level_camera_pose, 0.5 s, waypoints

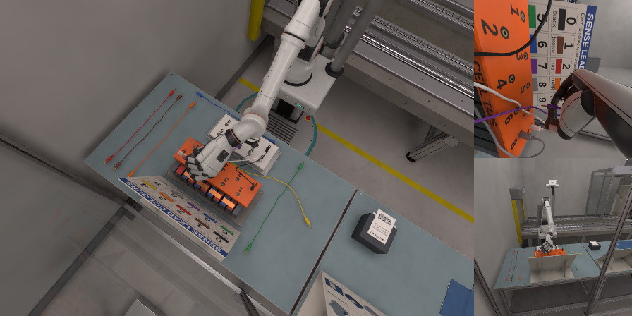R -127 929 319, -79 59 17, -25 -5 -97, 0, tips 24 50 155, 26 77 157, 10 63 89, -14 61 80, -31 59 72. Base. Camera 1113, 5 94 35, 100 -5 0
R468732330421559517475495403000t500500500i500500500m500500500r500500500l500500500 B500500500

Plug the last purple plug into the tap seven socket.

R468737331421559517475495403001t503518491i504482490m500500501l501500500 B500499500
